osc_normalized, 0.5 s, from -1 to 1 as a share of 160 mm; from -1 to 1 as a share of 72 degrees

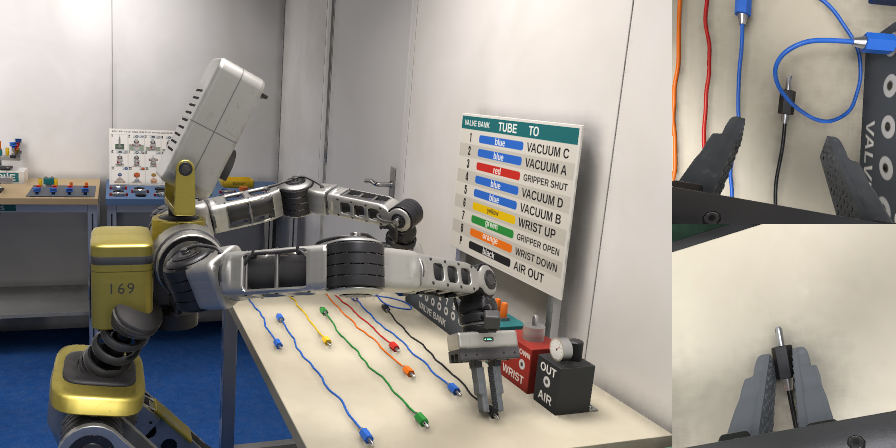R 517 -421 17, -2 -47 -88, -100 5 0, 15. L 540 85 66, 5 37 -93, 99 -16 -1, 61. Base. Camera -87 -1348 521, 31 93 -19, 95 -31 6

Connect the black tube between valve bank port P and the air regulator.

[-0.002, -0.016, 0.226, 0.000, 0.000, 0.000, 0.79, 0.002, -0.036, 0.078, 0.000, 0.000, 0.007, -0.10, 0.000, 0.000, 0.000]
